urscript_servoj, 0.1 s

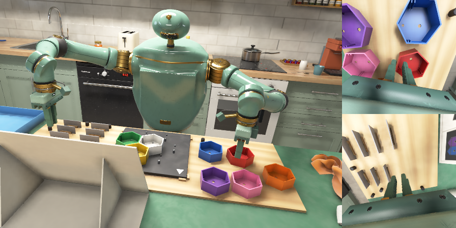R joints 133 53 -118 86 -106 105 -95, 567 -361 116, 0 1 -100, 100 0 0, 14. L joints 86 53 -58 98 133 -137 -10, 540 317 65, -1 -1 -100, -97 23 1, 18. Torso joints 207. Base. Camera 1271 144 531, -90 -9 -42, -13 99 6
servoj([2.3169, 0.9206, -2.0574, 1.4943, -1.8444, 1.8287, -1.6578]) # right
rq_move(223) # right
servoj([1.4938, 0.9197, -1.0197, 1.7042, 2.3248, -2.3995, -0.1814]) # left
rq_move(213) # left
set_torso([0.207])
set_base([0.000, 0.000, 0.0000])

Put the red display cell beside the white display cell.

servoj([1.4841, 0.9194, -1.0115, 1.7003, 2.3170, -2.3980, -0.2035]) # left
